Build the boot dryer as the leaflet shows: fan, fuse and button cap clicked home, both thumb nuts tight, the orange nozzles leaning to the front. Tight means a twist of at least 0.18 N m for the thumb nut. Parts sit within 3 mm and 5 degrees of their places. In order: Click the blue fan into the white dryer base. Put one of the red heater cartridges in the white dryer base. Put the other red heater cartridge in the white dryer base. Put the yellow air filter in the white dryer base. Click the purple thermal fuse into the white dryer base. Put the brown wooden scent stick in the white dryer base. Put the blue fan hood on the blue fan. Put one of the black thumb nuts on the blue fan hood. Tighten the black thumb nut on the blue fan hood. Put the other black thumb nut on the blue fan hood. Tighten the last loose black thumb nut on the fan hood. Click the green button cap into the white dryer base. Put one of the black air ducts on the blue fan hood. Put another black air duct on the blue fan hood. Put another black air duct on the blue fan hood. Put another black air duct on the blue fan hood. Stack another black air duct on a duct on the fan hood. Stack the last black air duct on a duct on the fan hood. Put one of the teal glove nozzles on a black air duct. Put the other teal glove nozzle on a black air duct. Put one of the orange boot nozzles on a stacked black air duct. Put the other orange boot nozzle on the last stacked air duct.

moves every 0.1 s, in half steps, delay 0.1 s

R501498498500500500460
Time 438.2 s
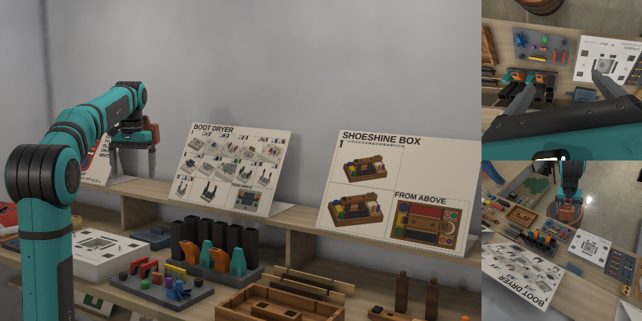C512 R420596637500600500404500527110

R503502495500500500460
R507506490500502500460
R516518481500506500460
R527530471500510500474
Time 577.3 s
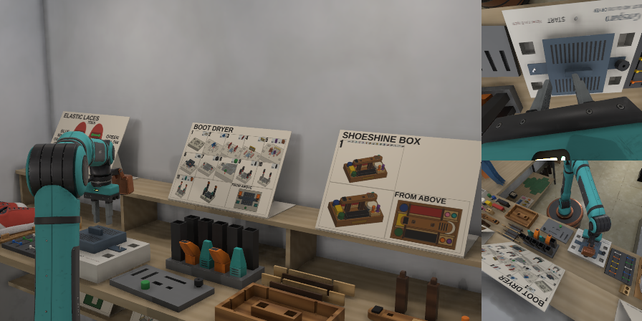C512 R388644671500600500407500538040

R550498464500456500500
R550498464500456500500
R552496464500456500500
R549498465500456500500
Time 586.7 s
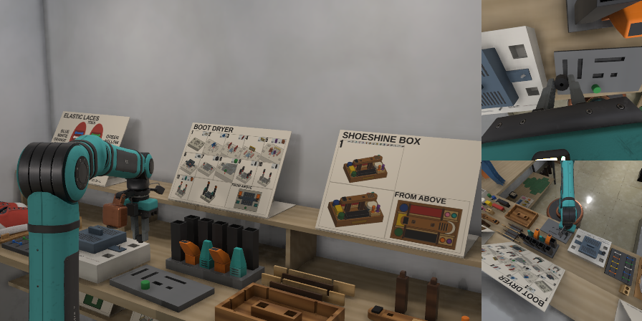C512 R417650651500600499590499457025

R409506559502472501500
R427516548502478501500
R447526533501484503500
R472530518
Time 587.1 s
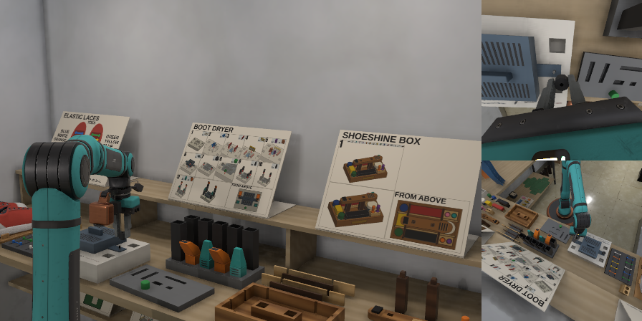C512 R403653660501600500595499470025

R489526506
R497514501
hold
hold
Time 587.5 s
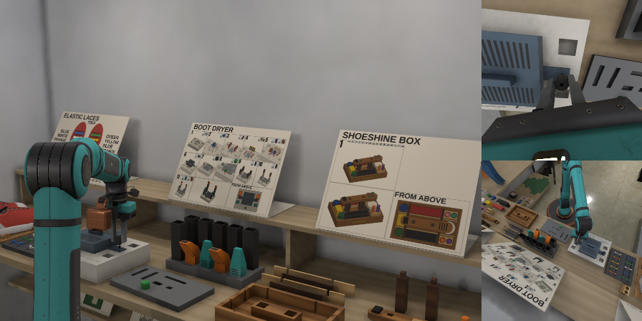C512 R401656662500600500596500471025

hold
R501498498
hold
R502498496
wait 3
R502502501
R502506501501500498500
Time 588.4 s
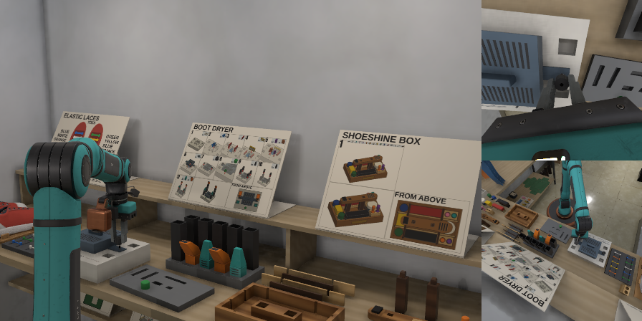C512 R401656661500600500596500471025

R502512501
R501512498
R501508498
hold
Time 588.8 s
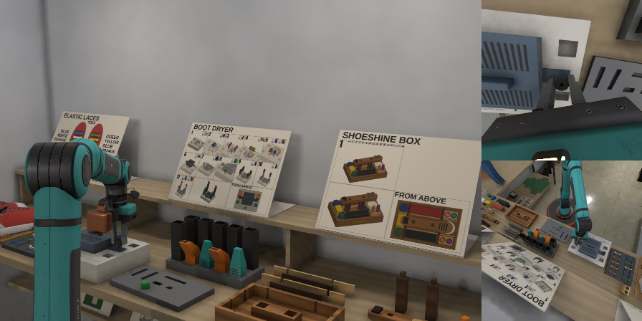C512 R402659662500600500596500471025

hold
hold
R502500496
R502504496
R502508496499500502500
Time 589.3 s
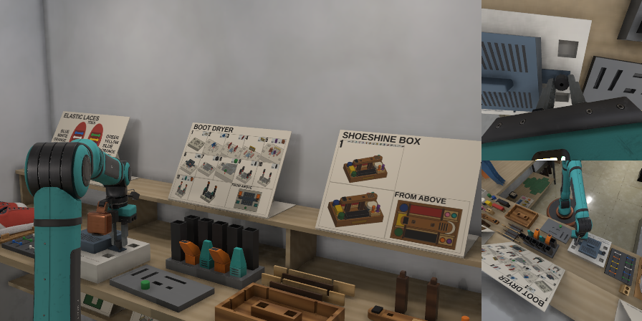C512 R402659662500600500596500471025

R502508496
hold
hold
R502506496498522499500
R502506496498546499500
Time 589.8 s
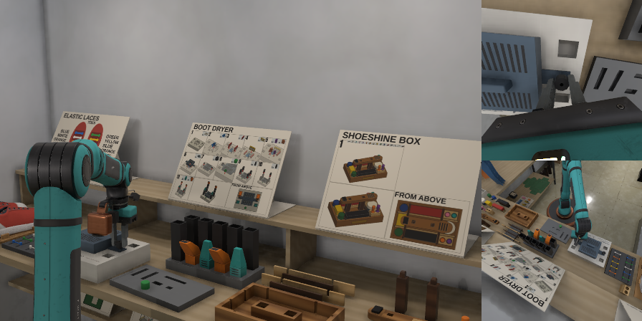C512 R402660662500600500596500471025

R502506496498580499500
R502506496500602500500
R502506496500618500497
R502506496500622500500
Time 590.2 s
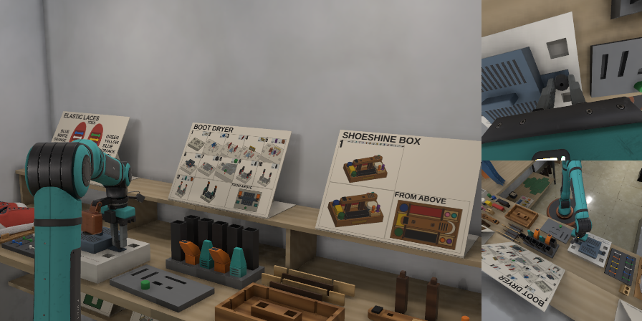C512 R402660662500600500571500430025

R502504496500624500500
R502504496500624500500
R502504496500624500500
R502504496500624500497
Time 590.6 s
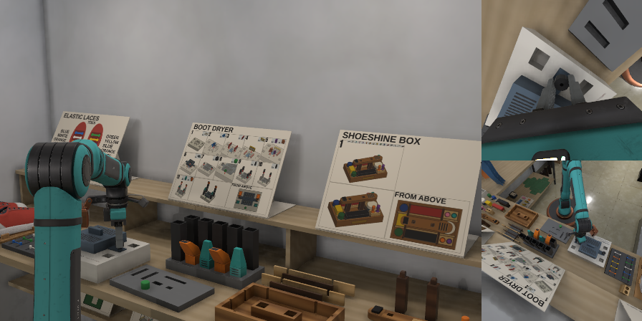C512 R402660662500600500504500400025

R502504496500624500500
R502504496500624500500
R502504496500624500500
R502504496500624500500
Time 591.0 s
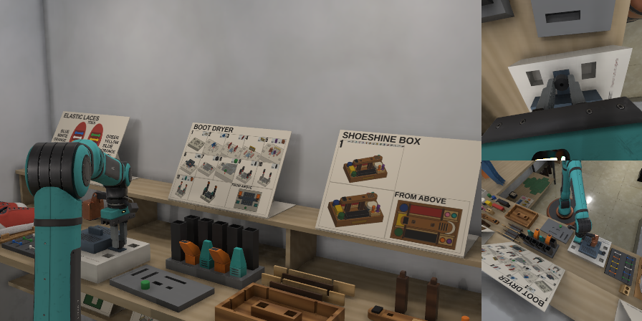C512 R402660662500600500434500425025

R502504496500622500500
R502504496500622500500
R502504496500624500500
R502504496498624499500
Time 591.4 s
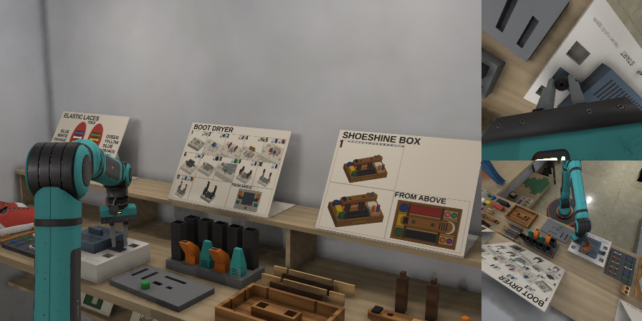C512 R402660662500600500400500499025

R502504496498624499500
R502504496498624499500
R502504496501624498500
R502504496499624497500
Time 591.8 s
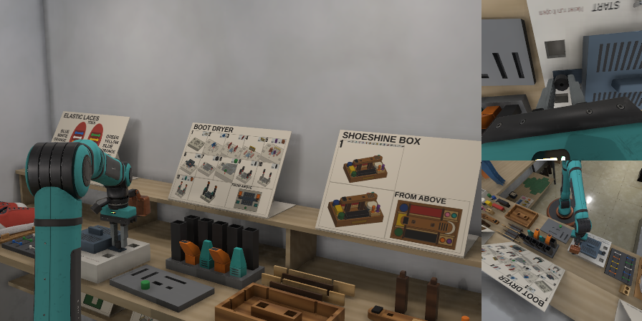C512 R402660662499600500421500561025

R502504496498624499500
R500504496498624499500
R500504496500624500500
R502504496498622499500
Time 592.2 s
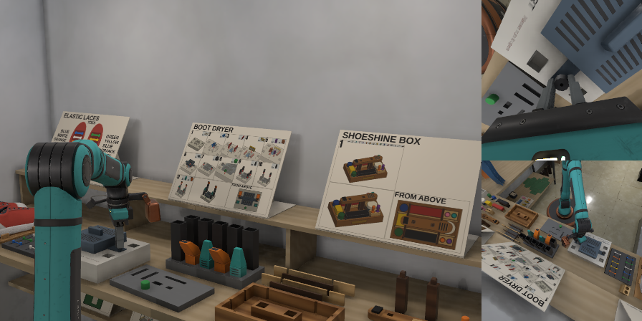C512 R402660662500600500493500600025

R502504496498622499500
R502504496498624499500
R502504496498624499500
R501502498500620500497
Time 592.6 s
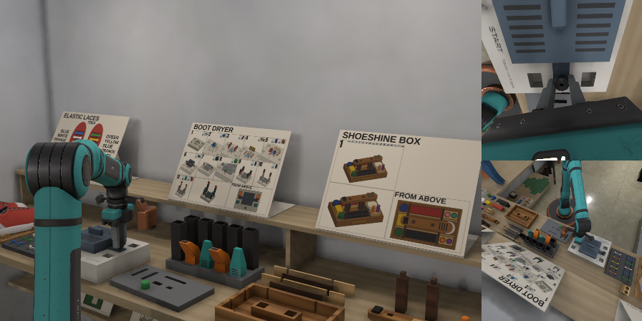C512 R402660662500600500556500583025

R501502498499602502500
R501502498499580502500
R501502498499548502500
hold
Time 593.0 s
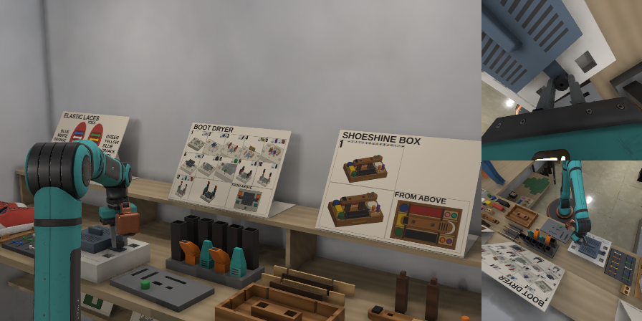C512 R402660662500600500594500535025

hold
hold
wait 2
R502502496500500500510
hold
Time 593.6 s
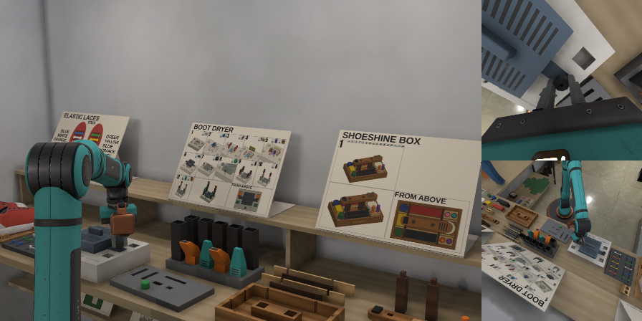C512 R402660662499600500594501533027

hold
hold
hold
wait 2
R500498500500478500500
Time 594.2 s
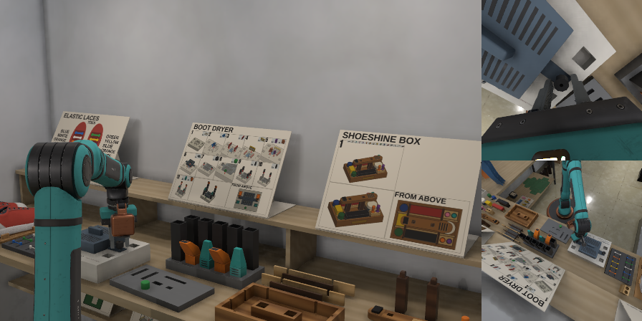C512 R402661662500600500594500533035

R500498500500452500500
R499498497500416500500
R499496497500390500500
R500496496500374500500
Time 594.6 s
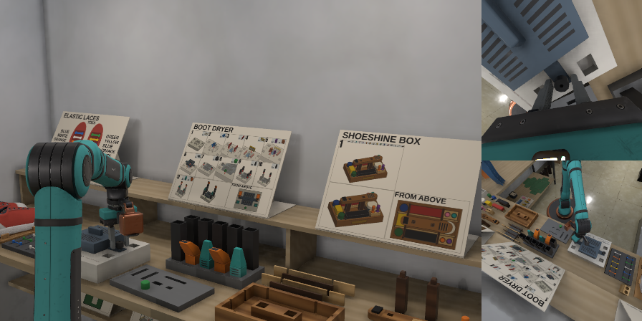C512 R402661662500600499572501569035

R501496498500370500500
R501498498500368500500
R501498498502368501500
R501498498502368501500
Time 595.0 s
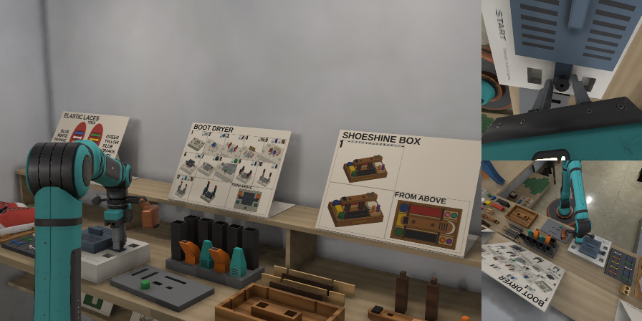C512 R402661662500600499500501600035

R502498496502370501500
R501498498502370501500
R501498498502370501500
R501496498502370501500
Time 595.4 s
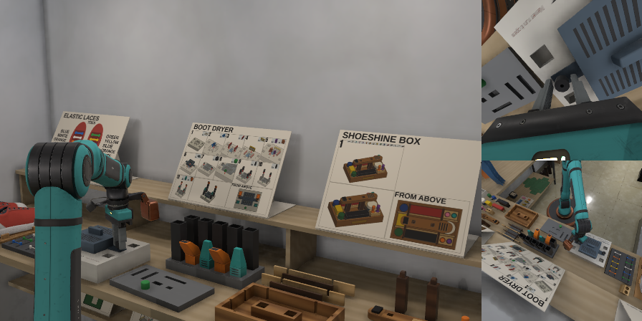C512 R402661662500600499428500569035

R501496498500368500500
R501496498500368500500
R501498498500368500500
R502498496501370503500
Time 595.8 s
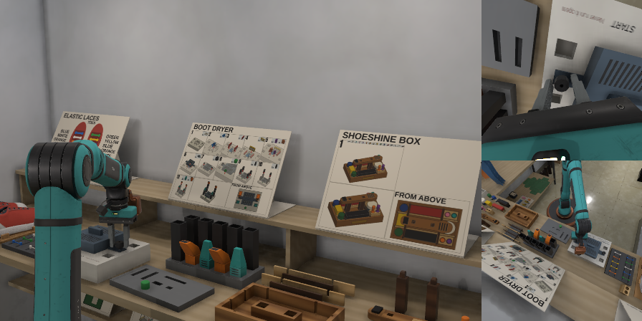C512 R402661662501600499400501495035

R502498496501370503500
R501496498501370503500
R501498498500370500500
R501496498500370500500
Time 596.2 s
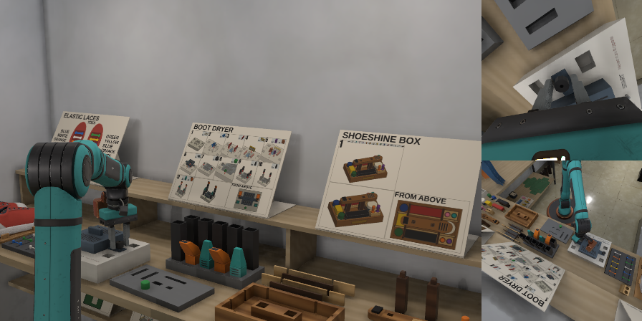C512 R402661662500600500434500425035

R501498498500368500500
R501496498499368502500
R501498498499368502500
R501498498500370500500
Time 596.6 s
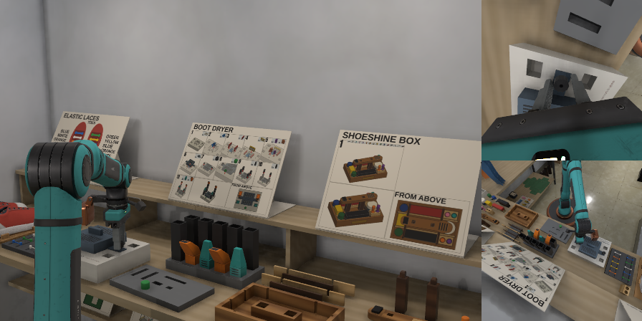C512 R402661662500600500509500400035

R501498498500370500500
R501496498500370500500
R501496498500372500500
R501498498500392500500
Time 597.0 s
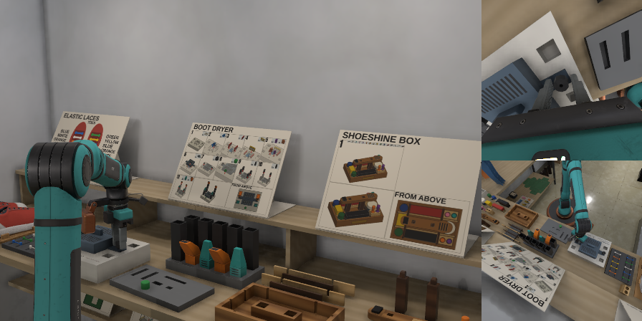C512 R402661662500600500578500437035

R499498497500416500500
R501498498500452500500
R501498498500478500500
hold
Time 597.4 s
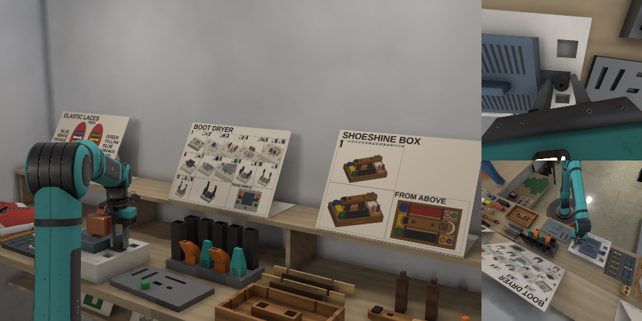C512 R402661662500600500596500471035

hold
hold
R501496498500500500497
hold
R501496498500500500497
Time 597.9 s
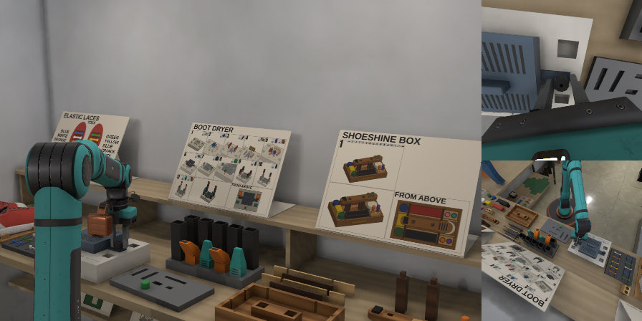C512 R402661662500600500596500472032

hold
R499498497500500500497
hold
R501498498500500500497
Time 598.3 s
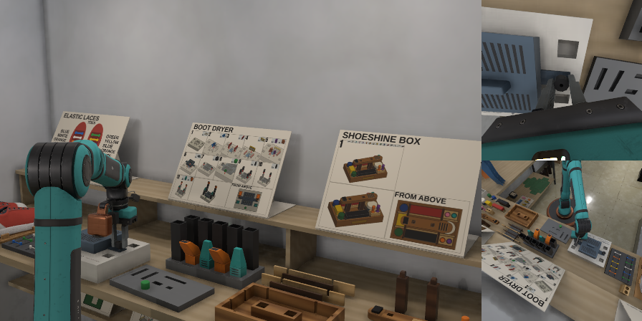C512 R402661662500600500596500472026

hold
R501498498500500500497
hold
R501498498500500500497
hold
R501498498500500500497
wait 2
R501498498500522500500
R501498498500546500500
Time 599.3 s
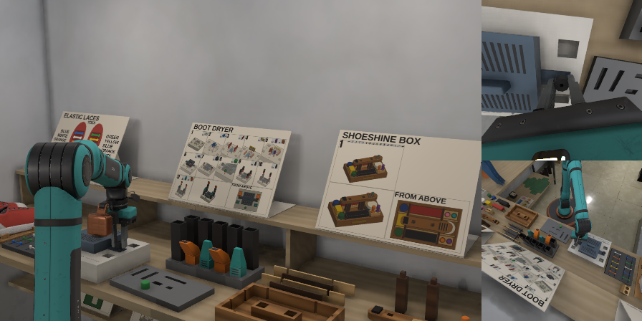C512 R402661662500600499595500469024

R501498498500580500500
R501498498500602500500
R501498498500616500500
R503498499500622500500
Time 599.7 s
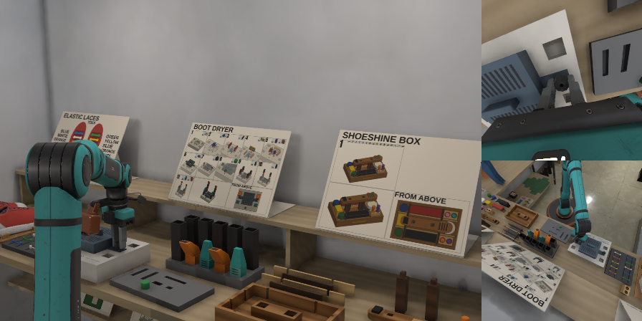C512 R401661662500600499557500418024

R503498499500622500500
R503498497500622500500
R503498497501622498500
R502498496501622498500
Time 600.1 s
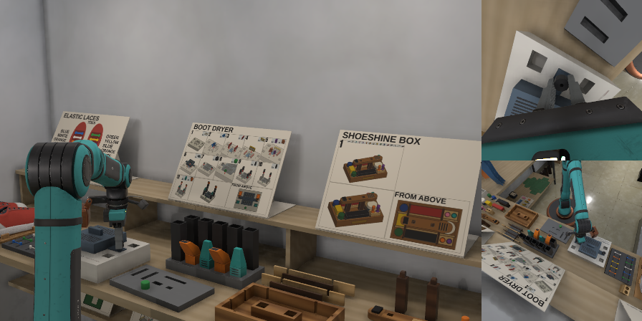C512 R401661662499600500494500400024

R502498496501624498500
R502498496500622500500
R502498496500622500500
R502498496500622500500
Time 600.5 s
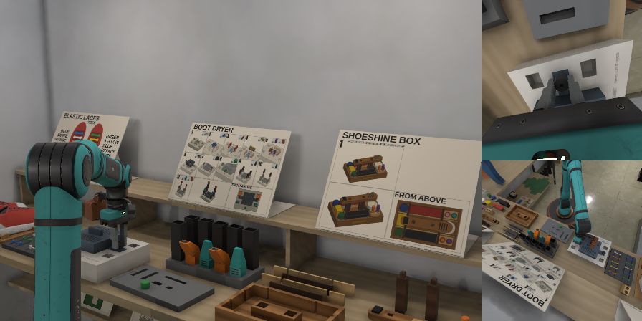C512 R401661662500600500427500431024

R503498495500622500500
R503498495500622500500
R503498495498622499500
R503496495498622499500
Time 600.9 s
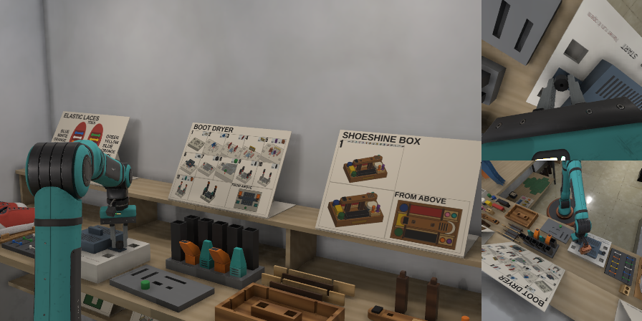C512 R402661662500600500400500500024

R500496496498622499500
R500496496498622499500
R500496496498622499500
R500496496498622499500
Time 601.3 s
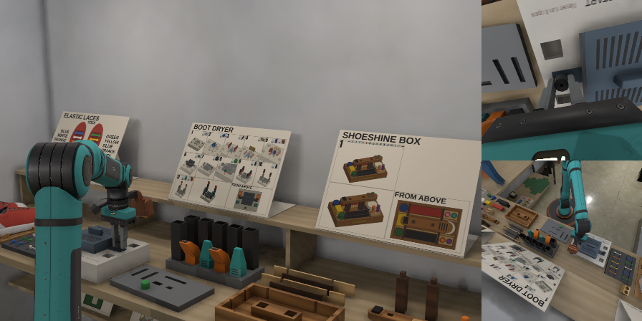C512 R402661662500600500427500568024

R500496496498622499500
R500496496498622499500
R500496496498624499500
R500496496498624499500
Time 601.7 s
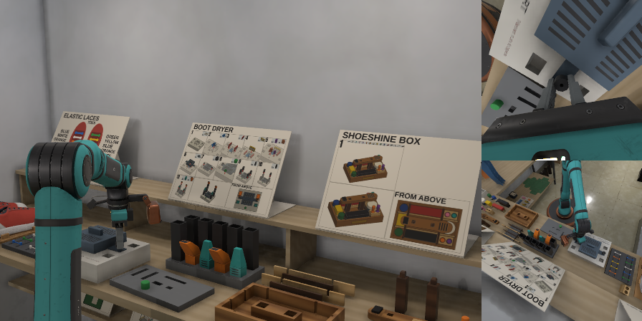C512 R402661662500600500493500600024

R499496497498622499500
R499496497498622499500
R499496497498622499500
R499496497500618500500
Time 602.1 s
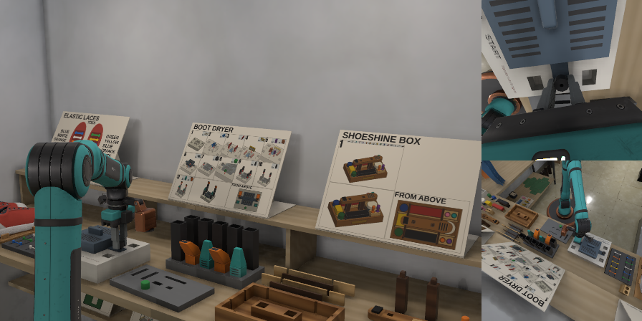C512 R402661662500600500564500577024

R499496497500600500500
R501496498500578500500
R501496498500546500500
hold
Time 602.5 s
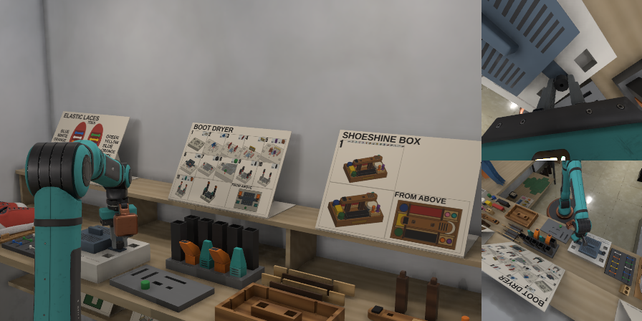C512 R402661662500600500594500533024

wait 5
R501494498
hold
hold
R501494498500500500511
R501496498
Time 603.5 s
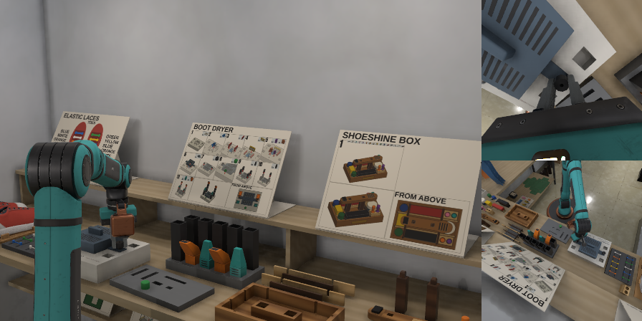C512 R402661662500600500594500533030

hold
hold
hold
R501498498
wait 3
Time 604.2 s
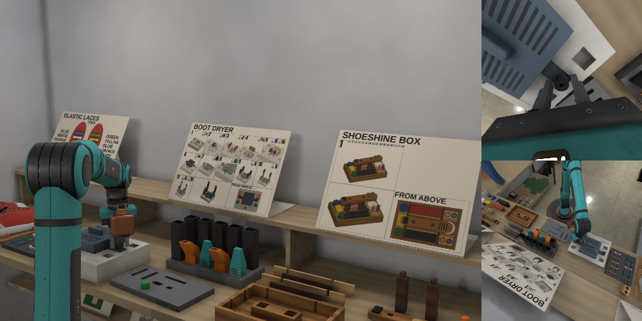C512 R402661662500600500594500533035

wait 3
R499498497500478500500
R499498497500452500500
R500498496500416500500
R502498496500390500500
R502498496500374500500
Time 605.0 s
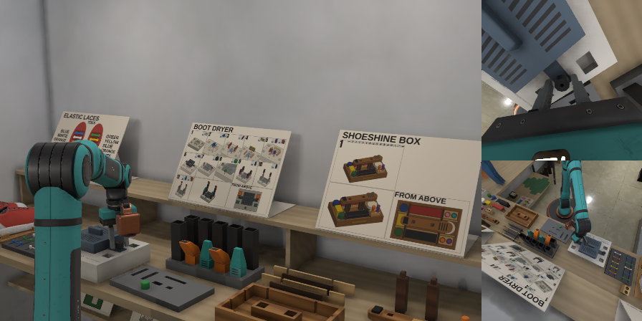C512 R402661661500600500578500562035

R501498498500370500500
R501498498500370500500
R501496498500370500500
R501496498500368500500
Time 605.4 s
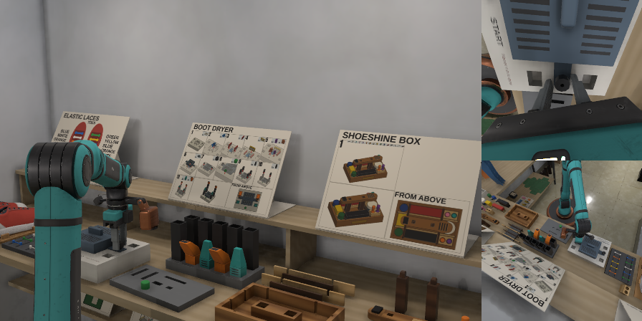C512 R402661661500600499500501600035

R499496497502368501500
R499498497501368503500
R501498498501370503500
R501498498500370500500
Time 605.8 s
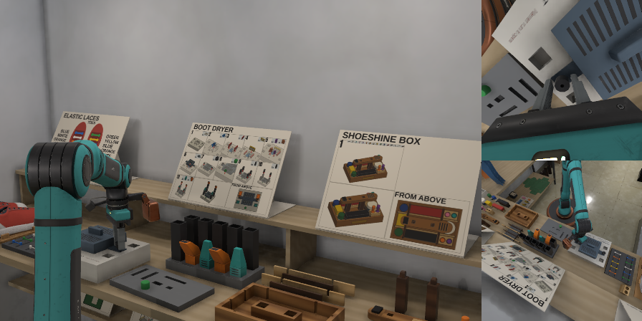C512 R401661661500600499435500576035

R501496498502370501500
R501496498502370501500
R501496498502370501500
R503498499500368500500
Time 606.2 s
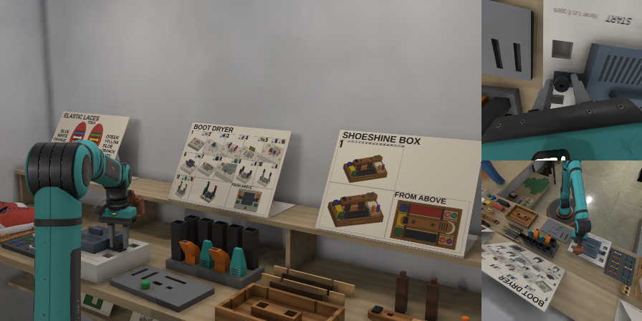C512 R402661661500600500400500506035

R501498498500368500500
R501498498499368502500
R501498498499370502500
R501498498499370502500
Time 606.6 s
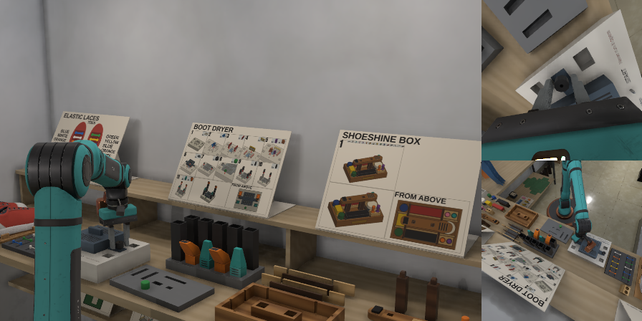C512 R402661662500600500427500432035

R501498498500370500500
R501498498502370501500
R501496498499368502500
R501496498499368502500
